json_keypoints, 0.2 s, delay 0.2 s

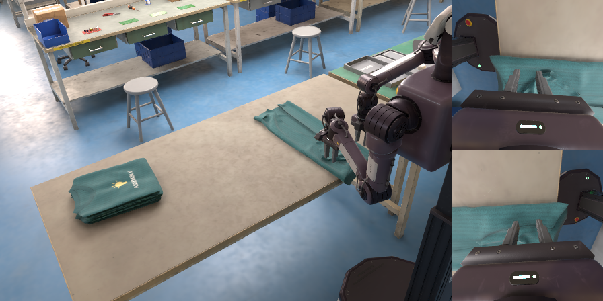R 419 -115 63, 0 0 -100, -100 0 0, 37. L 417 77 63, -1 0 -100, 100 -1 -1, 34. Base. Camera -577 1155 1147, 71 -40 -58, -54 -84 -8
{"right": {"points": [418.5, -115.2, 183.1, 447.4, -115.0, 63.2, 390.7, -115.2, 63.0]}, "left": {"points": [417.8, 77.4, 183.5, 443.7, 77.3, 63.2, 389.5, 77.7, 63.7]}, "base": [0.0, 0.0, 0.000]}

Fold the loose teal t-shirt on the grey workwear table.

{"right": {"points": [495.8, -112.2, 190.9, 524.7, -112.1, 71.0, 468.0, -112.3, 70.7]}, "left": {"points": [490.9, 85.9, 190.5, 515.0, 85.9, 69.9, 460.8, 86.3, 71.2]}, "base": [0.1, 0.0, 0.000]}
